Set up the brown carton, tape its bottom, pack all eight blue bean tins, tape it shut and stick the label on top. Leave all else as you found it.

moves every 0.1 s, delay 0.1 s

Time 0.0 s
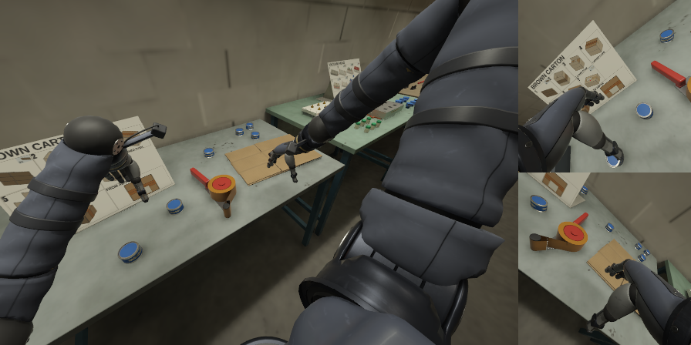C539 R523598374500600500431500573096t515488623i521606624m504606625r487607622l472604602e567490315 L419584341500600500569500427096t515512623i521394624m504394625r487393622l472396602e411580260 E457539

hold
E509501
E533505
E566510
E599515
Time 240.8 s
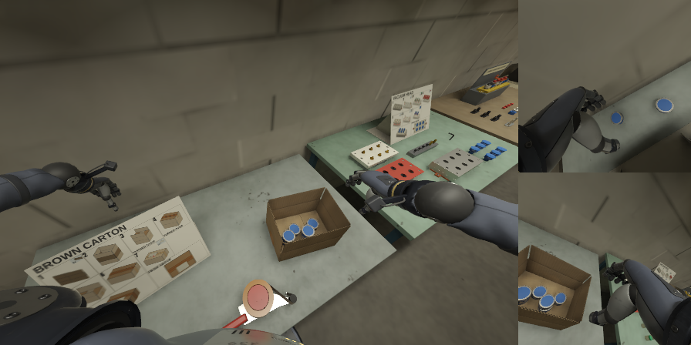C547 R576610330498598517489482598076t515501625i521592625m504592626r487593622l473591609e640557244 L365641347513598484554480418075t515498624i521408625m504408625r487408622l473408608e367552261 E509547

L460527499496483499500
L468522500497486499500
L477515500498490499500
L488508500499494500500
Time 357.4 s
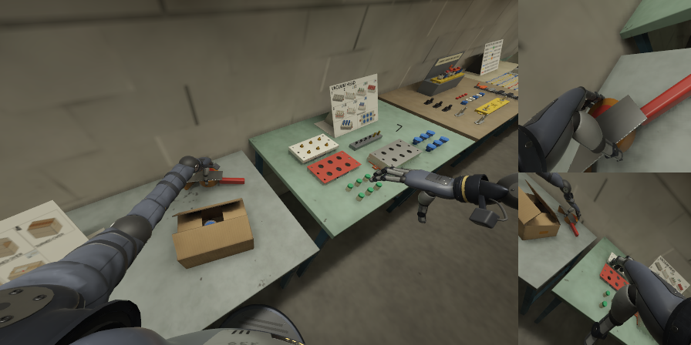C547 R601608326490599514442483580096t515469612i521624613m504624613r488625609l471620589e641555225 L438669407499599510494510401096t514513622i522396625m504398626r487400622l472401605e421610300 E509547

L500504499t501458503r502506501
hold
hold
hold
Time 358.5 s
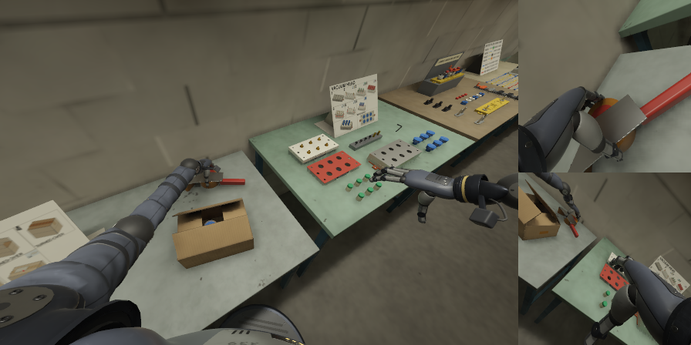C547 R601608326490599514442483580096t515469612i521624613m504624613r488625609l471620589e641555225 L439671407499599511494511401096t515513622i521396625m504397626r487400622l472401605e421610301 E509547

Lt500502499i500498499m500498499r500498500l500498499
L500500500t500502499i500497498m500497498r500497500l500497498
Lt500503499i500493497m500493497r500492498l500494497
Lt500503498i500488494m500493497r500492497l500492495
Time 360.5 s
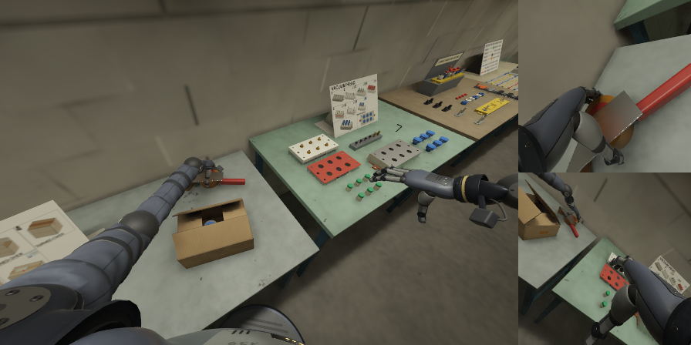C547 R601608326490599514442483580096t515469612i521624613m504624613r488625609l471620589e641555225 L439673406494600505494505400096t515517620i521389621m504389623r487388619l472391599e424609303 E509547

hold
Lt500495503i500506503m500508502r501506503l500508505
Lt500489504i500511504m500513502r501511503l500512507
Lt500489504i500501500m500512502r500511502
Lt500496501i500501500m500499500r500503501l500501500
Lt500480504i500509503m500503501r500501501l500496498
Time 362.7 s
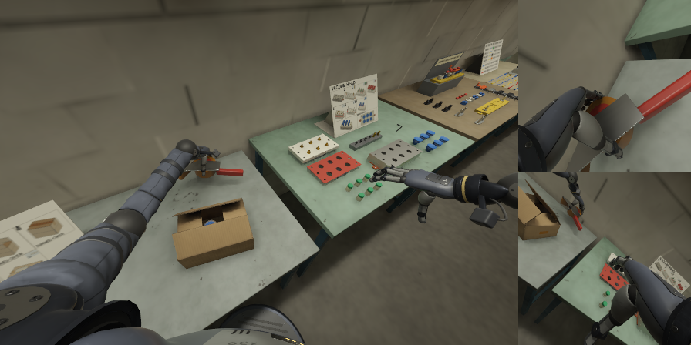C547 R601608326490599514442483580096t515469612i521624613m504624613r488625609l471620589e641555225 L439648406493600505494505400096t515510624i522394624m504394625r487395622l472401605e417605303 E509547

L501483500
L500493500
hold
hold
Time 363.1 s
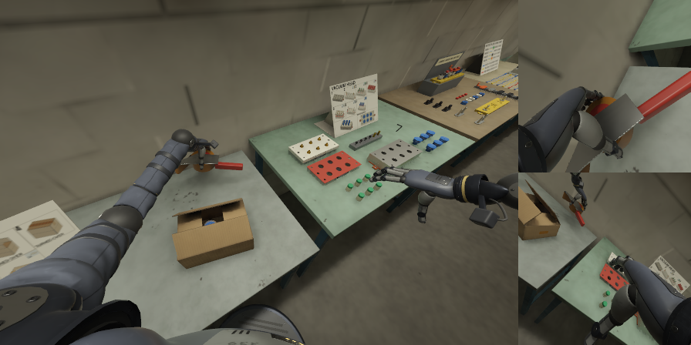C547 R601608326490599514442483580096t515469612i521624613m504624613r488625609l471620589e641555225 L439640406494600505494505400096t515510624i522394624m504394625r487395622l472401605e416603304 E509547

R492499503499501504500 L504493496497496494500
R484499508497502507500 L507488492494493487500
R475500514495502510500 L509486491494491484500
R469500517494502513500 L509488491494491485500
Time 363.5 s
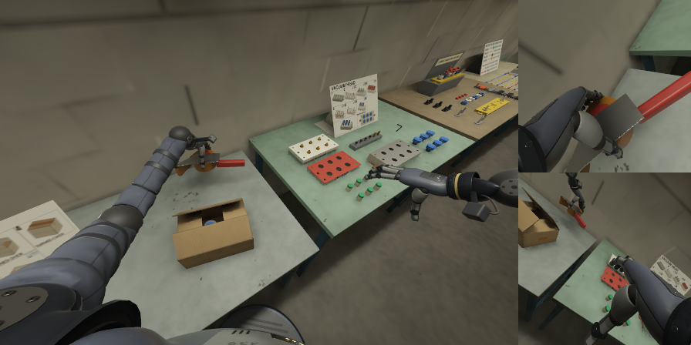C547 R596608328484598511445481581096t515469612i521624613m504624613r488625609l471620589e641556228 L441637404506600500501500400096t515510624i522394624m504394625r487395622l472401605e416603304 E509547

R466499518493503514500 L509488490493491485500i496528505r502508502
R465499519493503514500 L509488490493491485500
R464499519493503514500 L509488490493491485500
R464499518493503515500 L509488489493492485500
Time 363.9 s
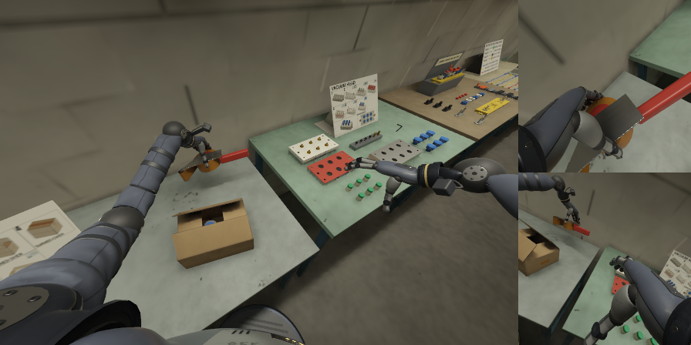C547 R581607336464593502452480585096t515469612i521624613m504624613r488625609l471620589e641559240 L446633400528596493514488402096t515510624i522394624m504394625r487395622l472401605e416604303 E509547

R465500518493503515500e492507529 L508488489494492485500e498502497
R465500518494503515500 L508488490494491485500e498503496
R464499518494503515500 L508488490494491484500
R464500518493503514500 L509489489493491484500
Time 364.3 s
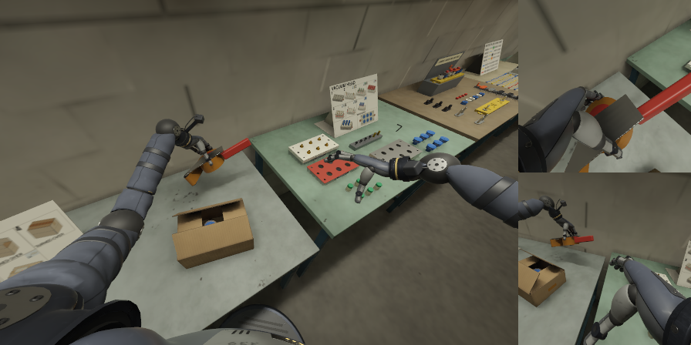C547 R564607344444583495460479589096t515469612i521624613m504624613r488625609l471620589e637563253 L451628395550586490522475406096t514510623i521394624m503394625r487395622l472401605e416605302 E509547

R464501518493503514500 L509488489493491485500
R464501518493503515500 L509489489493492485500
R464501518494503515500e484516524 L509489489494492485500t502454502i496527505m502518501r503508502
R464500518494503515500 L509489490494491485500
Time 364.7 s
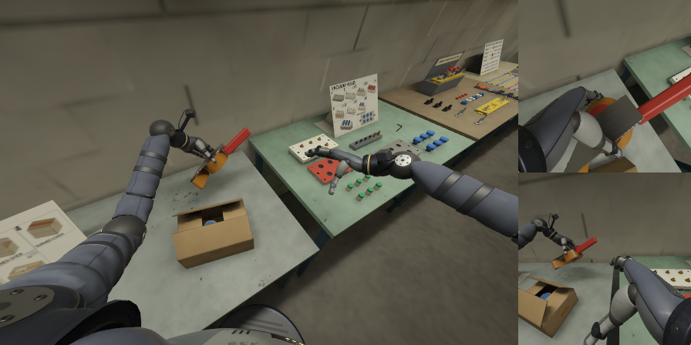C547 R548607352427567489468481593096t515469612i521624613m504624613r488625609l471620589e631569265 L455623391570571489527460412096t514510623i521394624m503394625r487395622l472401605e417609300 E509547

R464500518493503514500 L509489489493491484500
R464501517493503514500 L510490489493491484500
R464501518493504515500 L510490489494491485500
R464501517493504515500 L510489488494492485500
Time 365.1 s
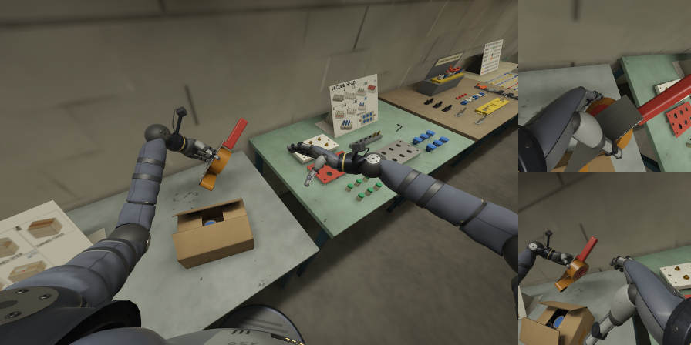C547 R532607360414549486476485596096t515469612i521624613m504624613r488625609l471620589e623578275 L460618387585552495528446421096t514510623i521394624m503394625r487395622l472401605e420613296 E509547

R464501517493503515500 L510489488494492485500
R463501517494503514500e466531515 L510490488493492484500
R462501517493503514500e463532512 L510490488493491484500
R463501517493503515500 L510490488494491485500
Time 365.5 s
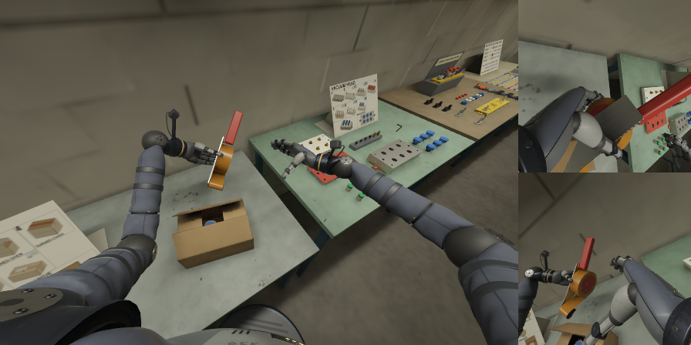C547 R516606368405528486483491598096t515469612i521624613m504624613r488625609l471620589e610590283 L465614382595531502524433430096t514510623i521394624m503394625r487395622l472401605e424618291 E509547

R464501517493504515500 L511490488494491485500
R465501516494504513500 L511490488494492484500
R471501513495503511500 L512489488494492484500
R479501509496502508500 L511490489494492486500
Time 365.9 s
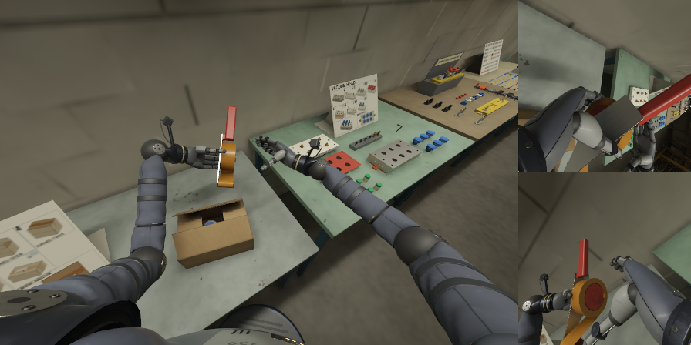C547 R500606375401506488488498599096t515469612i521624613m504624613r488625609l471620589e592601287 L469609377599510513516422439096t514510623i521394624m503394625r487395622l472401605e430624285 E509547

R490500505498501504500 L507493493496495491500t503455502i496527505m503519501
hold
hold
hold
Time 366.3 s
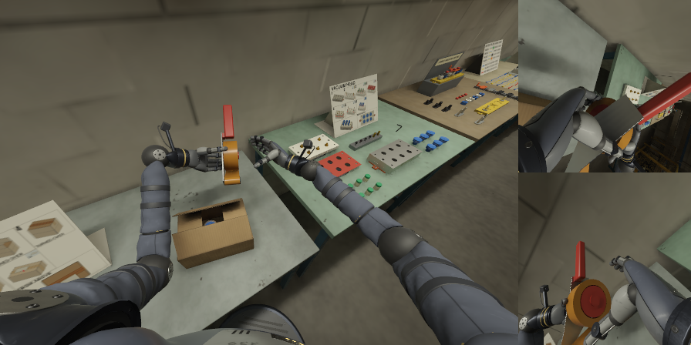C547 R496606377401500489489500599096t515469612i521624613m504624613r488625609l471620589e585603289 L472606375598500519511418444096t515510624i520394624m503394625r488395622l472401605e434627282 E509547

hold
R499499499
hold
R499498498
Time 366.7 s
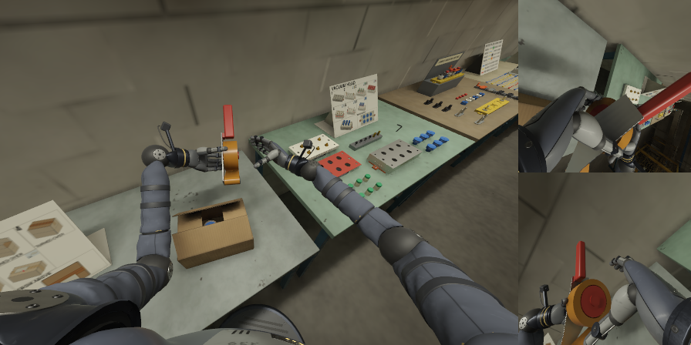C547 R496606377401500489489500599096t515469612i521624613m504624613r488625609l471620589e585603289 L472607375598500519511418444096t515510624i520394624m503394625r488395622l472401605e434627282 E509547

L500499499
hold
hold
R491502496500500502500
R480504492500500503500
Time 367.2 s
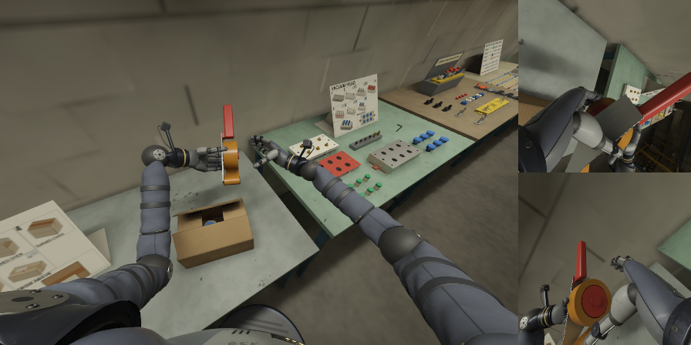C547 R496606377401500489489500599096t515469612i521624613m504624613r488625609l471620589e585603289 L472607375598500519511418444096t515510624i520394624m503394625r488395622l472401605e434627282 E509547

R472503492 Lt500455502r502507501
R471501494501500501500
R472500495
R475499496
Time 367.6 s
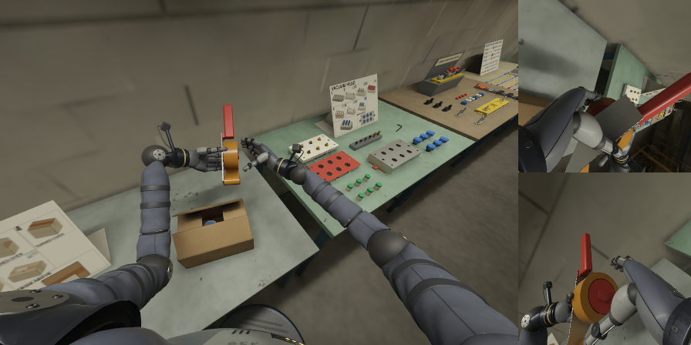C547 R486607374401497489489499599096t515469612i521624613m504624613r488625609l471620589e578607288 L472607375598500519511418444096t515510624i520394624m503394625r487395622l472401605e434627282 E509547

R484499497 Lm504519501r502508502
hold
hold
Rt500503502i500493504m500497503r500496503l501496504
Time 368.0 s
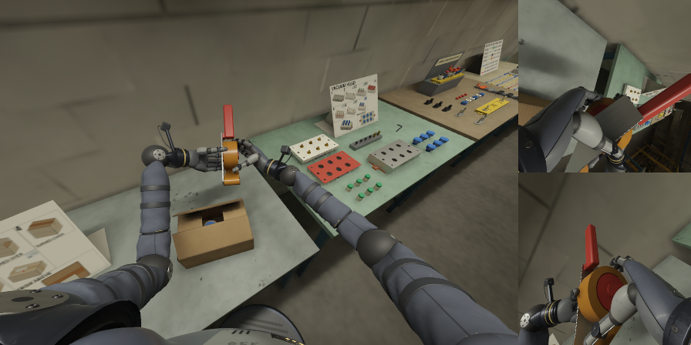C547 R478607373401497489489499599096t515469612i521624613m504624613r488625609l471620589e574607289 L472607375598500519511418444096t515510624i520394624m504394625r488395622l472401605e434627282 E509547

Rt500509506i500486509m500489508r500488509l501489510
Rt500510507i500486509m500489509l501489510
Rt500508506i500488508m500488508r500488508l500489509
Rt500505503i500496502m500488505r500487505l500490506
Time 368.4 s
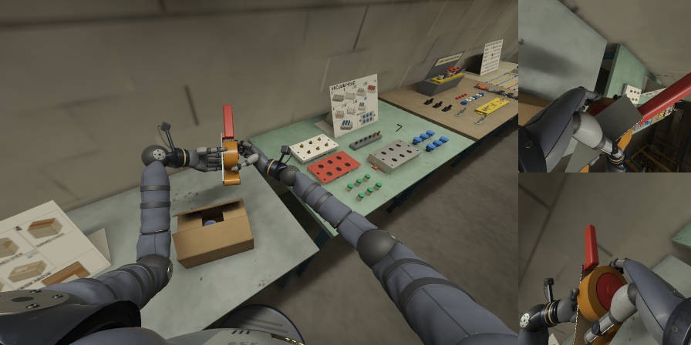C547 R478607373401497489489499599096t515477617i521613620m504616620r488616617l472611597e574607289 L472607375598500519511418444096t514510623i520394624m504394625r488395622l472401605e434627282 E509547

Rt500496498i500501499m500487503r500487503l500488507
Rt500490493m500488501r500489501l500490505
Rt500502500i500494502m501500500r500498500l500502499 Lt503456503r501508502
Rt500523507i500484506m500497501r500501500l500505497
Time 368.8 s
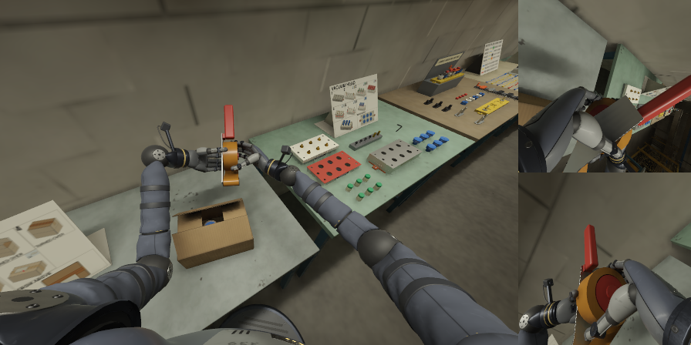C547 R479607374401497490490499599096t515475617i521612621m504605624r488602621l472597606e574607289 L472607375598500519511418444096t513510623i520394624m504394625r487395622l472401605e434627282 E509547

Rt501540510i499476506m500492501
Rt502539507i499477505m500487501r500497501
Ri499476505m501486501r500492502
Rr500491502
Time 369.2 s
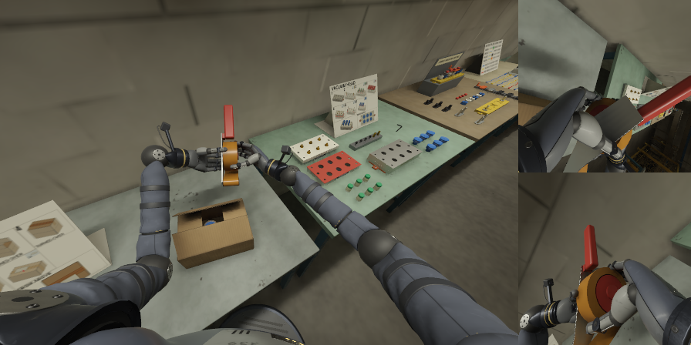C547 R479607374401497489490499599096t515487621i521607623m504606625r488604621l472602603e574607289 L472607375598500519511418444096t513511623i520394624m504394625r487395622l472401605e434627282 E509547

Rt500530503r500491502
Rt498529502i498475505r501490502
Lt500466504i498519504m502514501r501505501
Lt499489503i499506502m501505501r500502500
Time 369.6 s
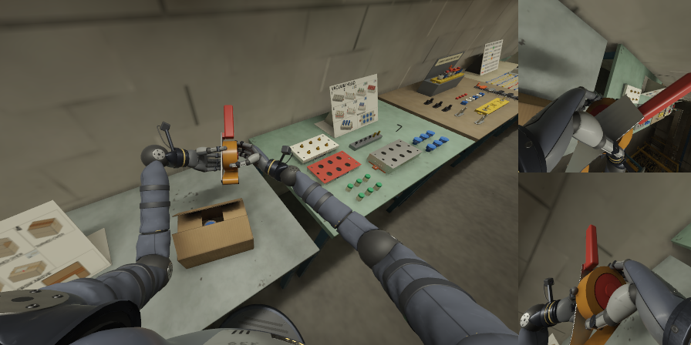C547 R479607373401497489489498599096t518490623i522610622m504607624r488604621l472602603e574608289 L471607375598500519511418444096t517511624i520394624m504395625r487396623l472401605e434626282 E509547

Rt496528502m501484502 Lt499501500i500499500m500499500r500499500l500499499
Lt499502499i500498499m501498499r500498499l500498498
Rt494528502i499472506 L502500499t499504498i500496498m501497498r500497498l500496498
Lt499505498i500493497m500496498r500496497l500495497
Rt493527502m502483502 Lt499510495i500488492m500488493r501488493l500487491
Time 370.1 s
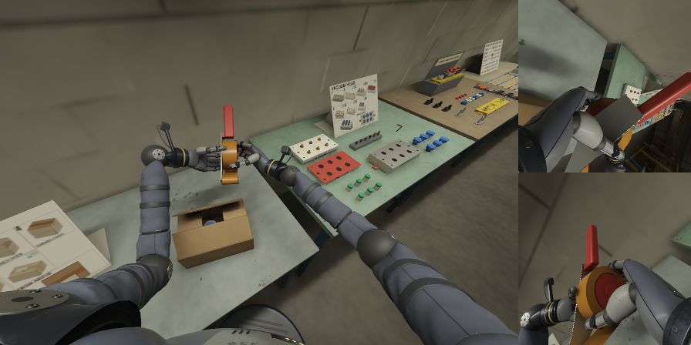C547 R479607373401497489489499599096t518490623i522610622m504608625r487605621l472602603e574608289 L472606375598500519511418444096t517514622i520391623m504392624r487394621l472399604e434627282 E509547

Lt499515491i501484486m500486490r501486491l499483487
Lt498512492i501489490l499487490
Lt497507494i501495495m500494495r500492494l499493494
Rt496526502i498472506r502488502 L497500499t500502498i500500501l500497497
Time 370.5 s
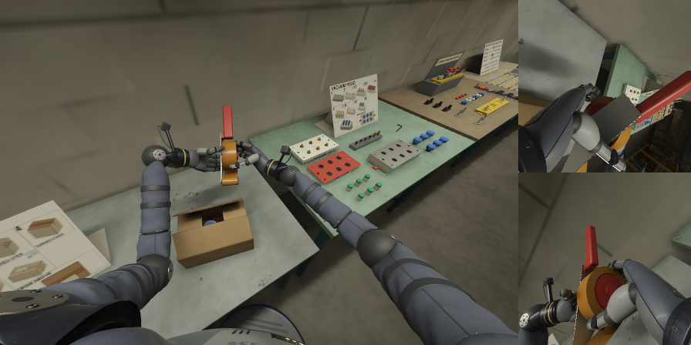C547 R478607373401497489489499599096t514490623i522609622m504608625r487605621l472602603e574607289 L472606375598500519511418444096t515528614i521376611m504378615r487380613l471382592e434627282 E509547

L485500496
L472499494
L465499492
L463500492
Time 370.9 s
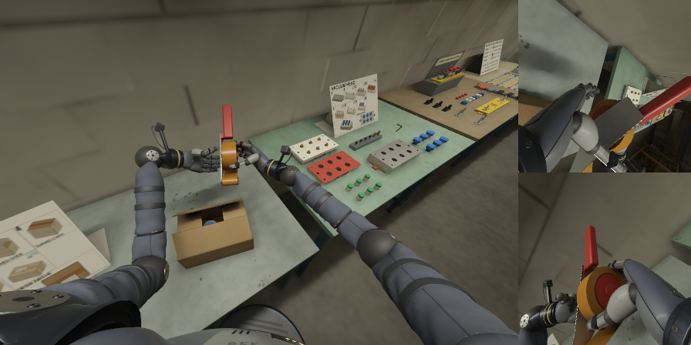C547 R478607373401497489489499599096t514490623i522609622m504608625r488605621l472602603e574607289 L466606374598500519511418444096t515530612i521376612m504376613r487375609l471380589e431626281 E509547

L464500493
Rt497525502i497471506m502482502r502487503 L466500493
L472499494
L480499495
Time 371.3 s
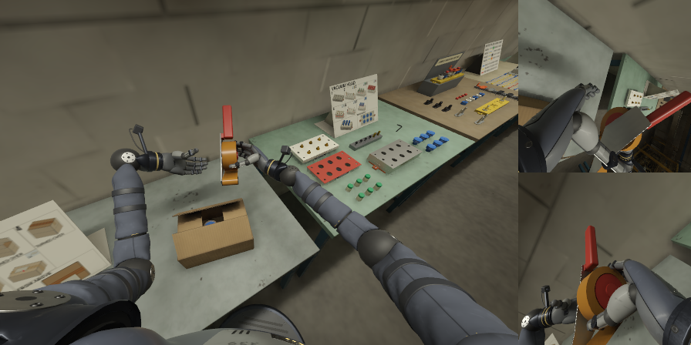C547 R478607373401497489489499599096t514490623i522609622m504608625r488605621l472602603e574607289 L450607371598500519511418444096t515530612i521376612m504376613r487375609l471379589e423625279 E509547

L490500497
hold
hold
Rt498525502i498470506r502488502
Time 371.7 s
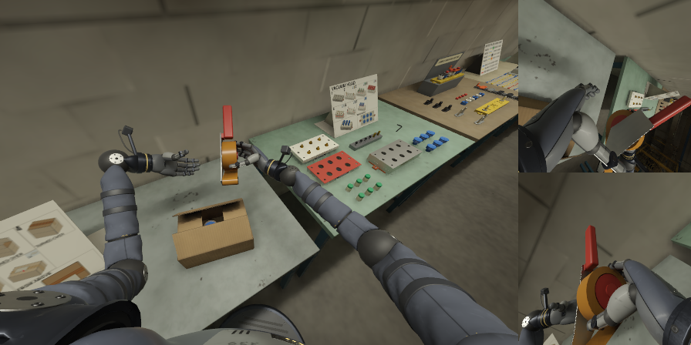C547 R478607373401497489489499599096t514490623i521610622m504608625r488605622l472602603e574607289 L445607370598500519511418444096t515530612i521376612m504376613r487375609l471379589e420624278 E509547

hold
Lt517489505i501497498m500498500
Lt548461506i503491494m500492500r499496499l499500500
Lt563429492i504486491m501480495r498489495l496499499
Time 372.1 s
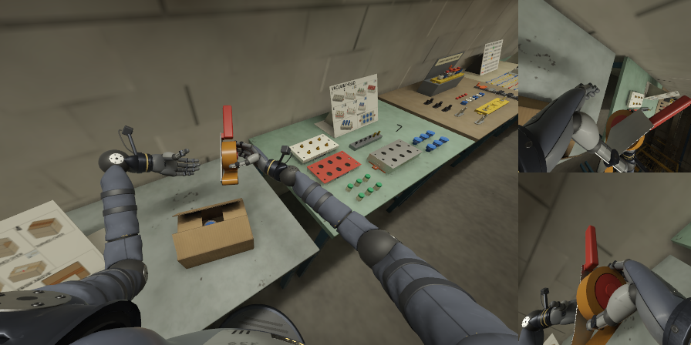C547 R478607373401497489489499599096t515490623i522609622m504608625r488605622l472602603e574607289 L445607370598500519511418444096t525525615i521375611m504374613r487375609l471379589e420624278 E509547

Lt547407471i504488490m501476490r496486493l493498498
Lt504406458i503490490m501484492r496487492l491498497
Lt479434468i502494493m500494496
L500499499t474465483i501496497m500497498r499495496l496498497
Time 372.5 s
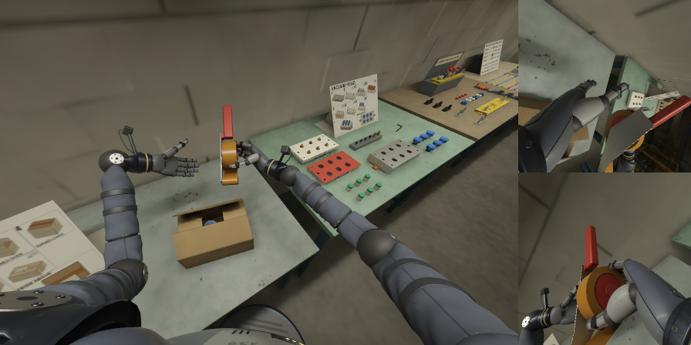C547 R478607373401497489489499599096t515490623i522609622m504608625r488605622l472602603e574607289 L445607370598500519511418444049t581418583i526359599m505350604r483359601l463379588e420624278 E509547

Lt487489495i500507506m500501502r500499498
Lt497499500i498530516m500519512r501510507l499500499
Rt498526502i497469506 Lt502503503i497551512m500547516r502534516l503518511
Lt501504505i497547501m500557505r503552510l506539512
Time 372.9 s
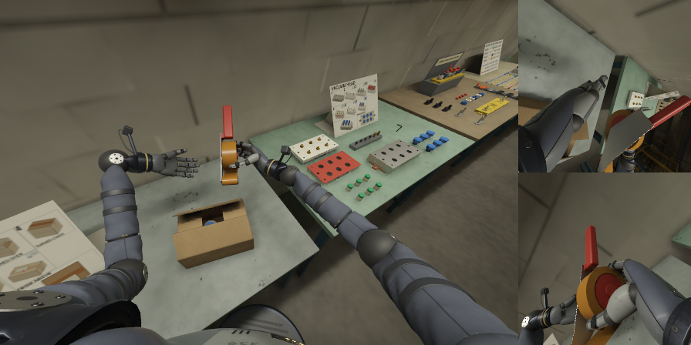C547 R478607373401497489489499599096t515490623i522609622m504607625r488605622l472602603e574607289 L445606370598500519511418444015t561399574i525377610m505361613r483363604l460379587e420624278 E509547

Lt503504504i499532492m500544495r503548500l507548502
Lt503503502m500522493r502529494l504532495
Lm500508496
Lt500502501r500506497l501505497
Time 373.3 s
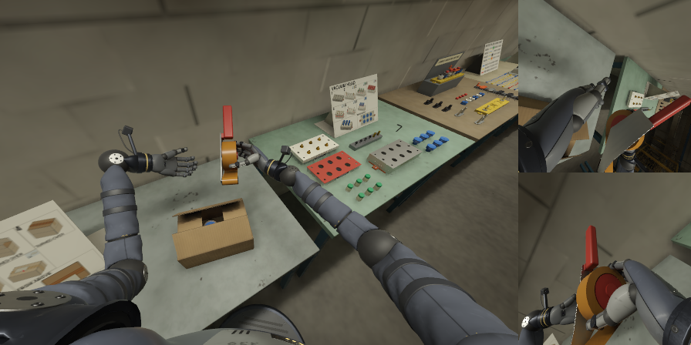C547 R478607373401497489489499599096t516490623i521609622m503607625r488605622l472602603e574607289 L445607370598500519511418444000t565403579i523419605m505414612r487417608l468428594e420624278 E509547

B499500501
B493500509
B481500524
R498497497 L498498497 B468499543
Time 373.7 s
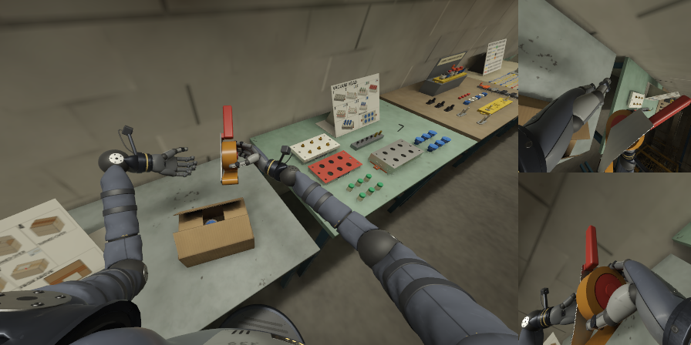C547 R478608373401497489489499599096t516490623i521610622m503607625r488605622l472602603e574607288 L445607370598500519511418444000t564405580i524419605m505416611r486422606l469431591e420624278 E509547

L496497493 B457498559
R494494492501499500500 B449497567
L498497495501499500500 B446496569
B448496568
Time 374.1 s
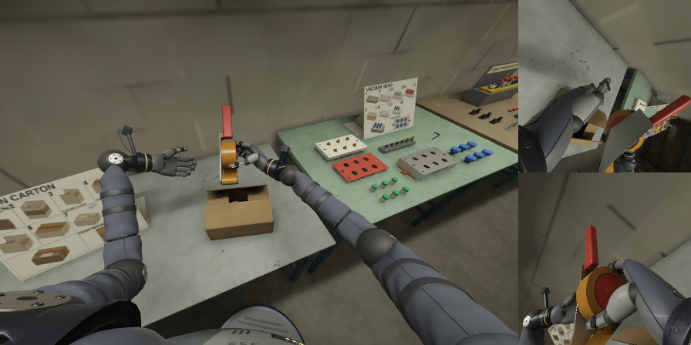C547 R478607373401497488488499599096t516490623i521609622m503607625r487605622l472602603e577607291 L445607370598500519511418444000t564405580i524419605m505416611r486422606l469431591e423624283 E509547

B453497560
B462498547
B474498533
R503501502m503483501 L502501502 B487499516
